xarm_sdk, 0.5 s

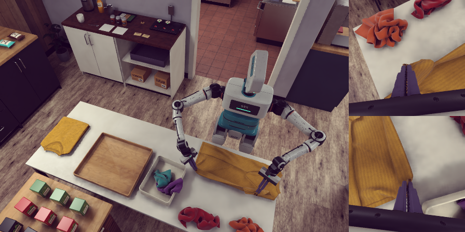R 536 -218 64, 7 43 -90, 87 -47 -16, 4. L 578 246 129, 47 -19 -86, -38 -92 0, 3. Base. Camera 1392 -43 1721, -59 -23 -77, -36 93 -1
right.set_servo_cartesian([536.5, -217.9, 64.4, -170.0, -23.9, 57.3])
right.set_gripper_position(24)
left.set_servo_cartesian([577.7, 246.1, 128.5, -179.7, -30.5, -22.8])
left.set_gripper_position(22)
base.move(0.0, 0.0, 0.0)

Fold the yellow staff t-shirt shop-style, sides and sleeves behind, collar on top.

right.set_servo_cartesian([541.1, -218.4, 53.0, -171.0, -24.0, 58.8])
right.set_gripper_position(7)
left.set_servo_cartesian([587.2, 245.8, 88.2, -179.7, -30.7, -23.3])
left.set_gripper_position(7)
